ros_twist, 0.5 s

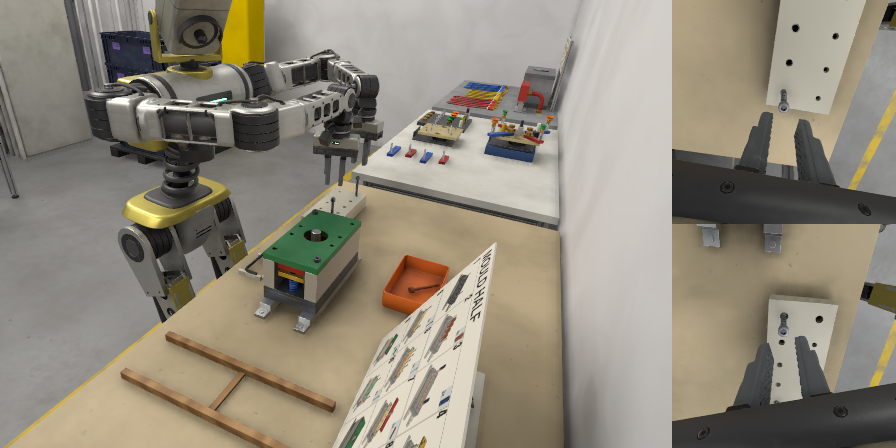R 361 149 1006, 0 0 -100, -93 -37 0, 23. L 349 327 1007, 0 0 -100, -100 -1 0, 23. Base. Camera 832 -778 1436, -39 79 -47, 88 47 6

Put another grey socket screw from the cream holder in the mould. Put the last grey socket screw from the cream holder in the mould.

right_twist: {linear: {x: 0.001, y: 0.000, z: -0.019}, angular: {x: 0.02, y: 0.00, z: 0.00}}
right_gripper: {position: 0.023}
left_twist: {linear: {x: 0.000, y: 0.001, z: -0.021}, angular: {x: 0.00, y: 0.01, z: 0.03}}
left_gripper: {position: 0.023}
cmd_vel: {linear: {x: 0.000, y: 0.000}, angular: {z: 0.000}}
